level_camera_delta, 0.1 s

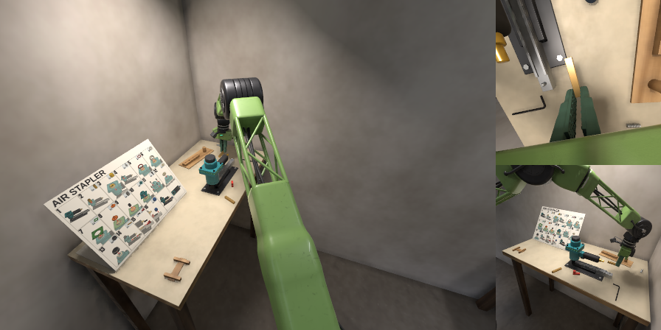R -141 652 1056, -5 99 -13, -94 0 34, 9. Base. Head -23 35. Camera 707, 0 57 82, 100 0 0

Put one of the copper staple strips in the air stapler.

R511502496500500500491 B500500500
